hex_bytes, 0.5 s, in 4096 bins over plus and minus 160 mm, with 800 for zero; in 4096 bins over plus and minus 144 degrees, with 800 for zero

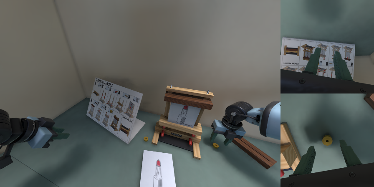R 418 489 322, 0 100 0, 95 0 -32, 54. L -326 359 272, 16 82 55, -84 -18 51, 30. Base. Camera 544, 0 52 86, 100 0 0

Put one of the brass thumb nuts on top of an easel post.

80580087A7FD8027FCA1F800800800800800800BB1800800800
